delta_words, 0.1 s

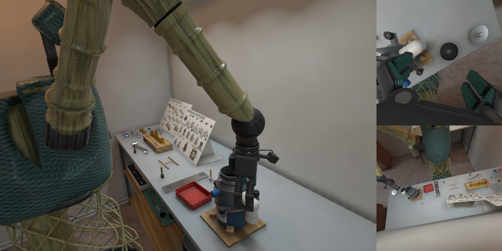R 144 419 548, -1 100 0, -34 0 -94, 112. Base. Camera 667, -2 32 95, 100 7 0

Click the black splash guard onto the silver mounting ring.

R right 1 down 27 near 39 ccw 4 B500500500
